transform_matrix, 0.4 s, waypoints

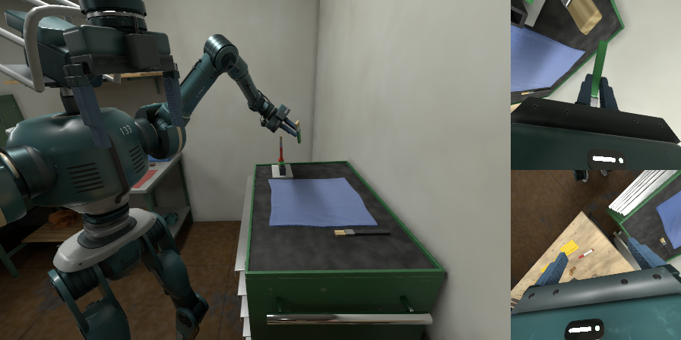R 411 -67 1344, 0 0 -100, 0 100 0, 110. L 354 646 1154, 75 27 -60, 21 77 61, 15. Base. Camera 726 -264 1415, -50 77 -40, 85 52 -5
right matrix: -1.000 0.000 -0.001 0.411 0.000 1.000 0.001 -0.067 0.001 0.001 -1.000 1.344; gripper: 0.110
left matrix: -0.627 0.213 0.750 0.354 0.583 0.766 0.270 0.646 -0.517 0.606 -0.604 1.154; gripper: 0.015
base: 0.000 0.000 0.000

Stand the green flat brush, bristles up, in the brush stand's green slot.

right matrix: -1.000 0.000 0.000 0.411 0.000 1.000 0.000 -0.067 0.000 0.000 -1.000 1.344
left matrix: -0.579 -0.258 0.774 0.307 0.068 0.930 0.361 0.626 -0.813 0.261 -0.521 1.131; gripper: 0.000
